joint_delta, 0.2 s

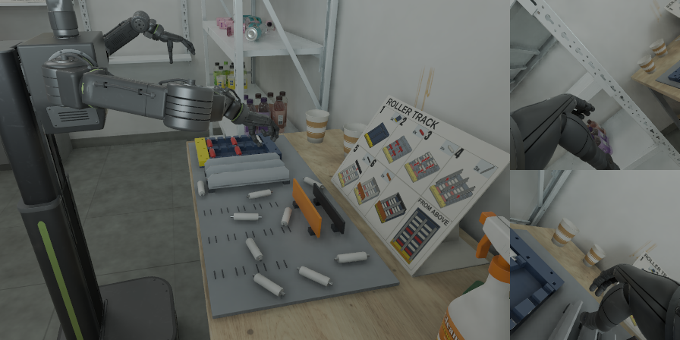R joints 86 42 -103 113 25 -69 89, 573 -123 110, 29 -2 -96, 96 1 29, 34, tips 13 16 104, 20 62 105, 5 63 105, -8 34 55, -18 34 49. L joints 133 116 -104 130 78 -68 16, 389 441 280, 31 0 -95, -95 0 -31, 81, tips 13 10 103, 18 -89 104, 3 -90 105, -11 -90 102, -24 -88 86. Torso joints 787. Base. Camera 252 -1100 541, 25 85 -46, 96 -28 0

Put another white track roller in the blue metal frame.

R530669481555565601397501t500500500i500499500m500500500r500500500l500499501 L499501499501498501500500t500500500 T501 B500500500
